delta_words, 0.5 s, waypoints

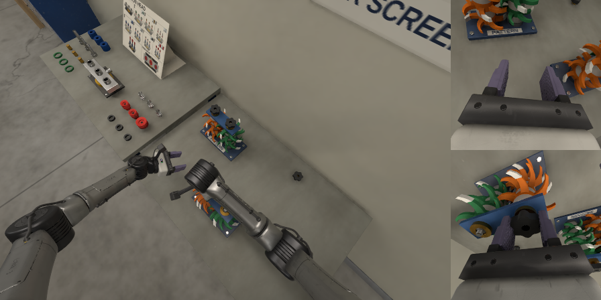R -66 695 153, 0 100 0, -56 0 83, 42. L -198 793 301, 82 46 33, 38 -1 -93, 55. Base. Head 0 66. Camera 918, 0 91 41, 100 0 0

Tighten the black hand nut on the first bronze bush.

R right 1 near 1 cw 15 close 9 L right 1 B500500500 E500500
